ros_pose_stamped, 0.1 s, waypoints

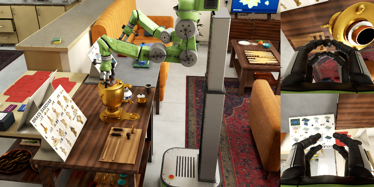R 608 -420 351, 52 -3 -85, 5 100 0, 30, tips 18 -23 147, 18 23 147, -18 23 147, -18 -23 146. L 556 214 313, 0 1 -100, -18 -98 -1, 18, tips 19 17 147, 18 -17 146, -18 -6 143, -18 6 143. Base. Camera 106 1730 1111, 14 -86 -49, -99 -15 -2
right_pose: {position: {x: 0.6081, y: -0.4203, z: 0.3512}, orientation: {x: 0.023, y: 0.963, z: -0.007, w: 0.270}}
right_gripper: {position: 0.0296}
right_thumb: {thumb_x: 0.0184, thumb_y: -0.0229, thumb_z: 0.1466}
right_index: {index_x: 0.0184, index_y: 0.0227, index_z: 0.1467}
right_middle: {middle_x: -0.0184, middle_y: 0.0233, middle_z: 0.1466}
right_ring: {ring_x: -0.0184, ring_y: -0.0232, ring_z: 0.1465}
left_pose: {position: {x: 0.5564, y: 0.2139, z: 0.3133}, orientation: {x: -0.996, y: 0.089, z: 0.001, w: 0.005}}
left_gripper: {position: 0.0182}
left_thumb: {thumb_x: 0.0188, thumb_y: 0.0172, thumb_z: 0.1467}
left_index: {index_x: 0.0184, index_y: -0.0170, index_z: 0.1464}
left_middle: {middle_x: -0.0184, middle_y: -0.0061, middle_z: 0.1427}
left_ring: {ring_x: -0.0184, ring_y: 0.0065, ring_z: 0.1426}
base: {forward: 0.0000, left: 0.0000, turn_left: 0.000}

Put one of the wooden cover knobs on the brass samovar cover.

right_pose: {position: {x: 0.6084, y: -0.4204, z: 0.3509}, orientation: {x: 0.018, y: 0.962, z: -0.006, w: 0.271}}
right_gripper: {position: 0.0295}
right_thumb: {thumb_x: 0.0183, thumb_y: -0.0222, thumb_z: 0.1467}
right_index: {index_x: 0.0184, index_y: 0.0229, index_z: 0.1467}
right_middle: {middle_x: -0.0184, middle_y: 0.0239, middle_z: 0.1468}
right_ring: {ring_x: -0.0184, ring_y: -0.0242, ring_z: 0.1469}
left_pose: {position: {x: 0.5528, y: 0.1766, z: 0.3146}, orientation: {x: -0.999, y: -0.046, z: 0.002, w: 0.002}}
left_gripper: {position: 0.0042}
left_thumb: {thumb_x: 0.0187, thumb_y: 0.0052, thumb_z: 0.1423}
left_index: {index_x: 0.0184, index_y: 0.0004, index_z: 0.1400}
left_middle: {middle_x: -0.0184, middle_y: -0.0023, middle_z: 0.1401}
left_ring: {ring_x: -0.0184, ring_y: 0.0029, ring_z: 0.1403}
base: {forward: 0.0000, left: 0.0002, turn_left: 0.000}
